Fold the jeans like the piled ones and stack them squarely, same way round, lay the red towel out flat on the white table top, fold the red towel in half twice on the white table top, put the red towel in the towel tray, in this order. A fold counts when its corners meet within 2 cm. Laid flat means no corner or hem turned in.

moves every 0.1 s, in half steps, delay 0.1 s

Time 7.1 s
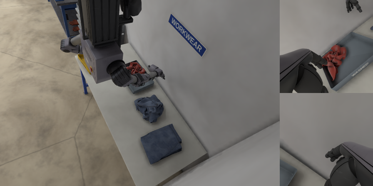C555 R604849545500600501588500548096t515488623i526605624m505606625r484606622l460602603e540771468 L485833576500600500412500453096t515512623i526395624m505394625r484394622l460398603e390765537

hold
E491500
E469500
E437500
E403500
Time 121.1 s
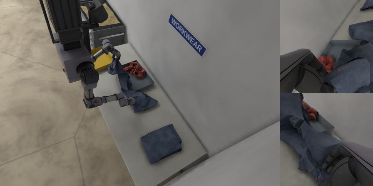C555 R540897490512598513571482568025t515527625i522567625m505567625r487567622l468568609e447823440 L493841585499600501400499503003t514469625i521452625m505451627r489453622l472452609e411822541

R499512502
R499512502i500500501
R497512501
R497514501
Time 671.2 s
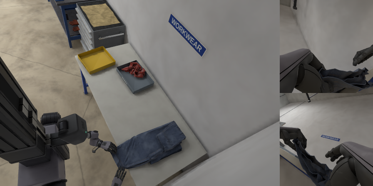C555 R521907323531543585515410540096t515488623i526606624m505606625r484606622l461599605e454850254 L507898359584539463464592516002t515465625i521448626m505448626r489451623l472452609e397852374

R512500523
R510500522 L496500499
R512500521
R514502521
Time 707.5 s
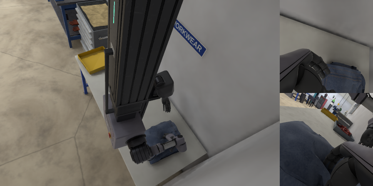C555 R623884387493599512453486587048t515517624i523580625m505580625r487574622l466574609e565829340 L630864456501527404447418477036t515478624i523427625m505428625r487428621l467427609e546817454

R501510485t500498500i500497500m500497500r500498500l500498500
R502510484499502502500r500498500l500498500
R502510484499502502500i500496500r500498500l500498500
R501510481t500495501m500498500
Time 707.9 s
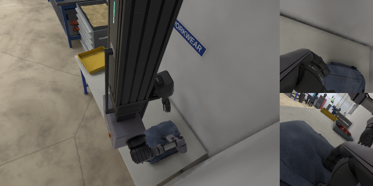C555 R624885385493599512454486588043t515521624i523579626m505578625r487572622l467572609e565829338 L630864457501527404447418477036t515478624i523427625m505428625r487428621l467427609e546817454

R501512481500502500500t500495501m500498500r500498500
R501512481i500496500m500498500l500499500
R499510485t501496501m500498500
Ri500495500l500498500
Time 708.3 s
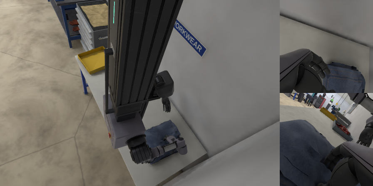C555 R624885383494599513455486588042t514521624i523579626m505577626r487571622l467571609e565829336 L630864457501527404447418477036t515478624i523427625m505428625r487428621l467427609e546817454

Rt501496501m500497500r500498499
hold
Ri500495499r500498500l500499500
Rt501496500m500497499r500498500l500499500
Rl500499500
hold
Rt501496501
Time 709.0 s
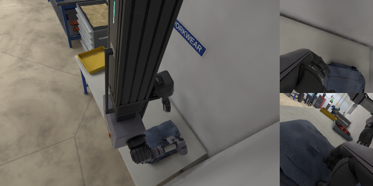C555 R624885382494599513455485588038t514523623i523577625m505574625r487568622l467569609e565830336 L630864457501527404447418477036t515478624i523427625m505428625r487428621l467427609e546817454

Ri500495500m500499500
hold
R499510491497502501500
R500512487
R500514483l500499500
R501512481
R501512481497502501500t501495501m500498500r500498500
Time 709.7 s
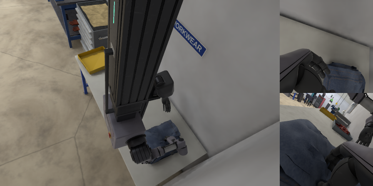C555 R625886382494599513456485589036t514525623i523577626m505574625r487568622l468568609e566830335 L630864457501527404447418477036t515478624i523427625m505428625r487428621l467427609e546817454

R501514481
R500514483
R500512483
R499514480497502501500
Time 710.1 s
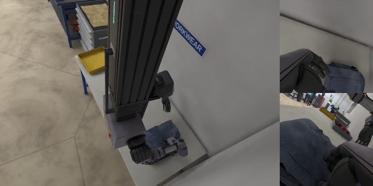C555 R625886380494599513457485589036t515525623i523577626m505574625r487568622l468568609e566830334 L630864457501527404447418477036t515478624i523427625m505428625r487428621l467427609e546817454

R499514478
R501512481498502499500
R501512481
R501512481
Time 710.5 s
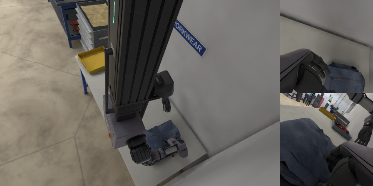C555 R626886379494599514458485589041t515521624i523579626m505575625r487568622l468568609e566830332 L630864457501527404447418477036t515478624i523427625m505428625r487428621l467427609e546817454

R500512483496502500500
hold
hold
hold
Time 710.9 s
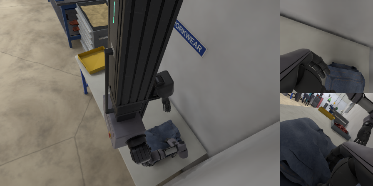C555 R626886378494599515459484590043t515520624i523580626m505576625r487568622l468568609e566830331 L630864457501527404447418477036t515478624i523427625m505428625r487428621l467427609e546817454

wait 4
R498510489
R496510494496498500500
R494510500
R493510502496498500500
R492510505496498500500
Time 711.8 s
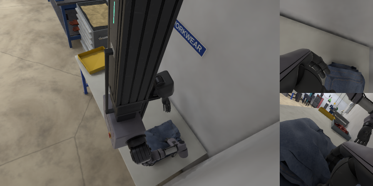C555 R626886379493599514458484589042t515519624i523578626m505574625r487567622l468568609e566830332 L630864456501527404447418477036t515478624i523427625m505428625r487428621l467427609e546817454

R491510507
R490510509496498499500
R490510511498496499500
R488510515
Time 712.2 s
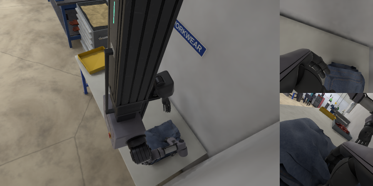C555 R625886380494599513457485589040t515517624i523574626m505570624r488565621l468568609e566830334 L630864456501527404447418477036t515478624i523427625m505428625r487428621l467427609e546817454

R488510515497498501500
R488510515
hold
hold
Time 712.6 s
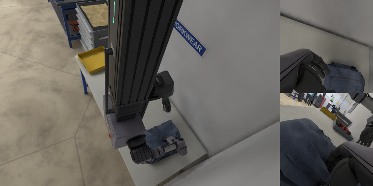C555 R624886382494599512456486589039t515516624i523571625m505569624r488565621l468568609e565829336 L630864456501527404447418477036t515478624i523427625m505428625r487428621l467427609e546817454

hold
R492500505
R492488505
R493482506
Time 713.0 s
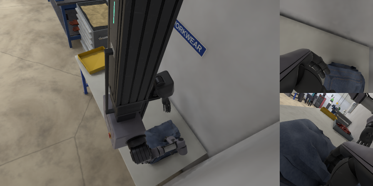C555 R624885382494599512456486589039t515516624i523571625m505569624r488565621l468568609e565830336 L630864456501527404447418477036t515478624i523427625m505428625r487428621l467427609e546817454

R497476503
R499474502l500499500
R500474500t500502500i500499500
R506470500
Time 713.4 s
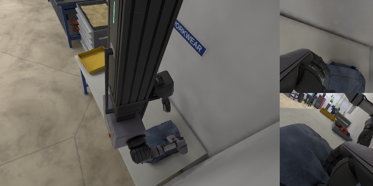C555 R623880383493599512456486588038t515519624i523572625m505572625r488566622l468567609e564830337 L630864456501527404447418477036t515478624i523427625m505428625r487428621l467427609e546817454

R513464499t500498500i500504500m500504500r499510500l498510500
R518460496t500494500i501508500m500508500r499514500l497512500
R518460496t500491500i501511500m500511500r499515500l497514500
R520460497t500490500i501511500m500511500r499512500l498512500
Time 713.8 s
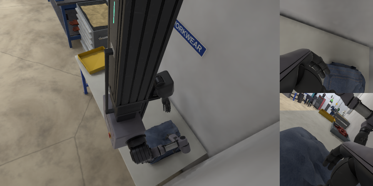C555 R626873382493599512455486588046t515516624i523577626m505577625r487577622l466577609e566829337 L630864456501527404447418477036t515478624i523427625m505428625r487428621l467427609e546817454

R520462499t500491500i501509500m500509500r499509500l498509500
R513478500
hold
hold
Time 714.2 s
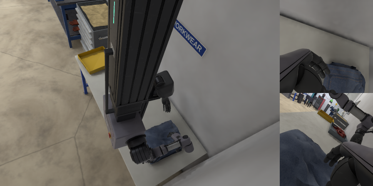C555 R629867382493599512455486588067t515506624i524588626m505588625r486588622l463588609e569828337 L630864456501527404447418477036t515478624i523427625m505428625r487428621l467427609e546817454

hold
R504500501t500502500i500499500m500498500r500498500l500499500 L490498492503506491500t500498500m500502500r500501500l500502500
R507500503498502499500t500506500i500496500m500495500r500495500l501495500 L482496485508510479500t500495500i500504500m500505500r500504500l501505500
R509500503498504499500i500495500 L475496480509512476500m500505500l501505500
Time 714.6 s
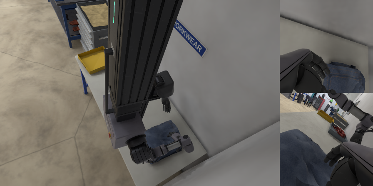C555 R630867382493599512456486589066t515507624i524587626m505587625r486587622l464587610e570828337 L628864455500528404443421477034t515477624i523428625m505429625r487429621l467428609e545818454

R507500505t500505500i500495500m500495500r500495500l501496500 L476494478509514476500t500496500i500504500m500505500r500504500l501505500
R509500505498502499500t500504500i500495500m500495500r500495500l501496500 L478494479509514476500t500496500i500504500m500505500r500504500l501504500
R511500506498504499500t500504500i500495500m500495500r500495500l501496500 L478494479507514475500t500496500m500505500r500504500l501504500
R511500506t500504500i500495500m500495500r500495500l501496500 L475494480506514477500t500496500i500504500m500505500r500504500l501504500
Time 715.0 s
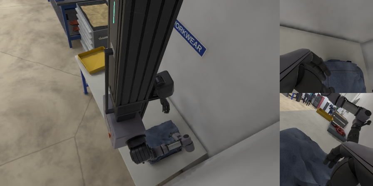C555 R632867383494599511458488590053t515513624i524581626m505580625r486580622l465581610e571827338 L623863451497535407427435478022t515472624i522433625m505436625r488434621l468435609e536824451

R511500504498504499500t500504500i500495500m500495500r500495500l501496500 L477494481509514476500t500496500i500504500m500505500r500504500l501504500
R509500503498504499500t500504500i500495500m500495500r500495500l501496500 L477496481509512476500t500496500i500504500m500505500r500504500l501504500
R509500503498504499500t500504500i500495500m500495500r500495500l501496500 L477496481507512475500t500496500i500504500m500505500r500504500l501504500
R509500505t500504500i499495500m500495500r500495500l501496500 L477494481507514475500t500496500i500504500m500505500r500504500l501504500
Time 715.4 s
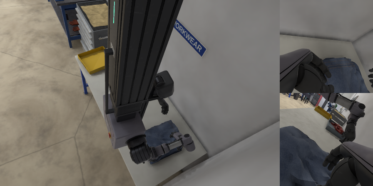C555 R634867384494599510460489591042t515518624i523574626m505574625r487574622l466576610e572826339 L618862447495542409415450482012t515467624i522438625m505442625r488439621l469440609e528827449

R509500505498502499500t500504500i499495500m500495500r500495500l501496500 L477494481508514478500t500496500i500504500m500505500r500504500l501504500
R511500504498504499500t500504500i499495500m500495500r500495500l501496500 L478494479508514478500t500496500i500504500m500505500r500504500l501504500
R509500503498504499500t500504500i499494500m500495500r500495500l501495500 L478494479509512476500t500496500i500504500r500504500l501504500
R509500503498504499500t500505500i499494500m500495500r500495500l501495500 L477494481507512475500t500496500i500504500r500504500l501504500
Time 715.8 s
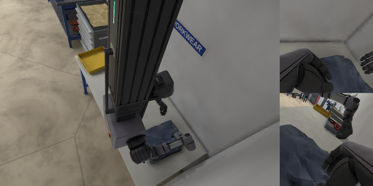C555 R636867385495599509462490592031t515522624i522568626m505568625r487568622l467570610e574825340 L613861443494549413406467488002t515462624i521443625m505448626r488444621l470445609e520830447

R509498505499504497500t500505500i499494500m500495500r500495500l501495500 L475494480507514475500t500495500i500504500r500504500
R509500503t500505500i499494500m500495500r500495500l501494500 L475494480508514478500i500505500r500503500
R511500504498502499500t499505500i499494500m500495500r500495500l501494500 L475494480509514476500t500496498i500502499m500502499r500502500
R511500504498504499500t499505500i499494500m500495500r500495500l501494500 L477496481509512476500t501485494i499507497m500505498
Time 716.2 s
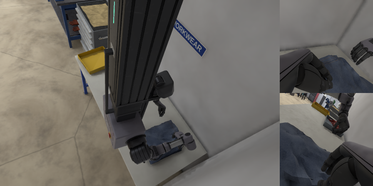C555 R638867386496600508464491593018t515528625i522560626m505561625r488562622l469563610e575825340 L608860439495555417401484496000t515459625i521447626m505449626r489448621l471448609e513831445

R511498506498504499500t500505500i499494500m500495500r500495500l501494500 L475496480509514476500t503473487i499513494m500508496
R509500505498504499500t500505500i499493500m500495500r500494500l501494500 L476494478507514475500t505466481i499518491m500510494
R509500503498504499500t500505500m500495500r501494500l501494500 L476494478507514475500t505468482
R509502505498504499500t500506500m500495500r500495500l501495500 L477500476508512478500
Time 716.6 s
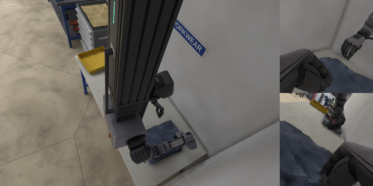C555 R640867387496600507467492594005t515534625i521553626m505555625r489555622l470556610e576824341 L603859435497561421400503505000t514453622i521447625m505450625r489449621l471448609e506832444

R509504503t500506500m500496500 L479502471508512478500
R511504504498504499500t500506500 L481504465509514476500m500510495
R511502504t500504499i500498499 L479506464509514476500
R509502505498504499500t501512495i499493497m500496498 L479504464507514475500
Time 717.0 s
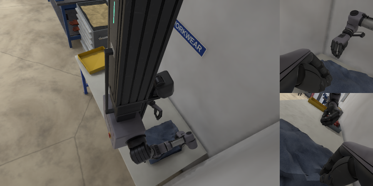C555 R642867388496600505469494595000t515540625i521551626m505551625r489551622l471552610e578823342 L599860429501567425403519515000t514452622i521447625m505450625r489449621l471448609e500833441

R509502503t503520491i499489495m500494497 L479504464507514475500
R509504503498504499500t505535481i498480490m500490495 L479506464509514476500
R511504504t506533482m500491495 L481506465508512478500
R511502506499504497500 L478506466508514478500
